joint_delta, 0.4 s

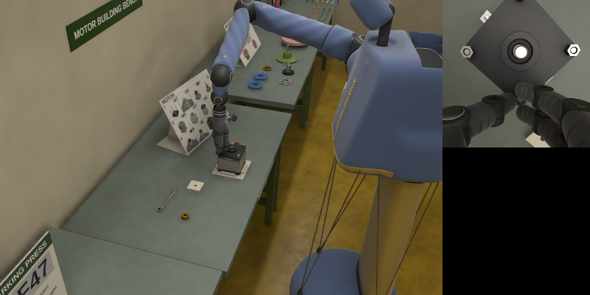R joints 103 25 -114 114 -69 3 57, 664 -45 130, 1 1 -100, -50 87 0, 0, tips 0 -11 176, 15 8 178, -15 11 178. Torso joints 753. Base. Camera 417 1676 1319, 11 -82 -56, -99 -14 0

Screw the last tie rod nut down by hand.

R470510539500463487943500t500504499i500499500m500497499 B500500500
